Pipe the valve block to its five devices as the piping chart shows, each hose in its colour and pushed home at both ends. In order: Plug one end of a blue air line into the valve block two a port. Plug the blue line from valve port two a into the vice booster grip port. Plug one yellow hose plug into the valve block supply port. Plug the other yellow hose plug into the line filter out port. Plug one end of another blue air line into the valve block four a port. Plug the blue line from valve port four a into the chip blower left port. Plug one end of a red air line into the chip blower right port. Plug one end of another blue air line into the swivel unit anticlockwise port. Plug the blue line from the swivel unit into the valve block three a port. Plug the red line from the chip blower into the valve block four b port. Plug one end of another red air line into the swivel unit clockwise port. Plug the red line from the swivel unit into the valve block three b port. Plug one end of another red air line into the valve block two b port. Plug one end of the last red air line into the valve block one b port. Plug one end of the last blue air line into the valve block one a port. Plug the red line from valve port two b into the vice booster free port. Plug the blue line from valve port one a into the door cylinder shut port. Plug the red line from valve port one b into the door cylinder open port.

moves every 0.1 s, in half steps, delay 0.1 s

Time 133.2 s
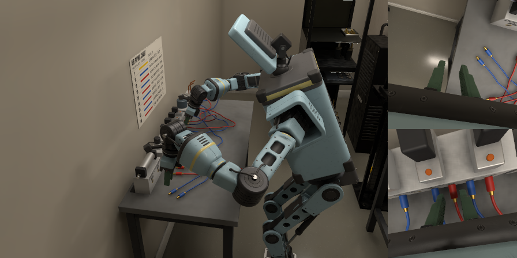C529 R483716656461592508521500598029e567669696 L471685488483598504521500598028e539659444

R505478415498498492500e454492463
R498492398499498494500e444498447
R494500386501498494500e441504434
R493504383499498494500e443508423
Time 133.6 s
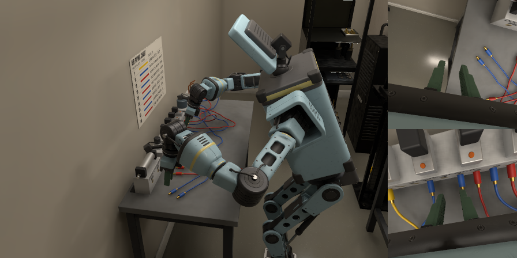C529 R484711639465593506518500598029e558667688 L471685488483598504521500598028e539659444

R493504383499498496500e446506420
R495504382499496496500
R495504382499496494500
R493502383499498494500
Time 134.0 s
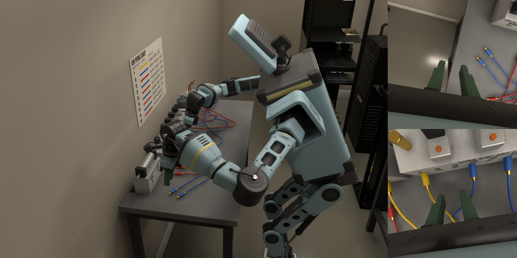C529 R482712613469595505516500599029e547669671 L471685488483598504521500598028e539659444

R493504383499498496500
R495504382499498496500e470492398
R496508388499496494500e477488401
R495512399499496494500
